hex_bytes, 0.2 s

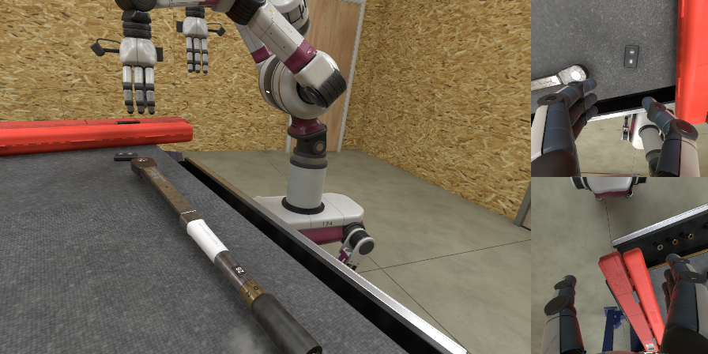R -232 21 1061, 0 100 0, 31 0 -95, 126, tips 0 -75 145, 23 74 147, 0 74 147, -23 74 147. L -293 109 747, 0 100 0, -30 0 95, 66, tips 0 43 145, 23 -41 147, 0 -41 147, -23 -41 147. Camera 447, 3 34 94, 100 -8 0

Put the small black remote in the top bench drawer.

80080080080080080000080080080080080080080080080080080080091A8B293180080080079E800800800800800800800800800800800800
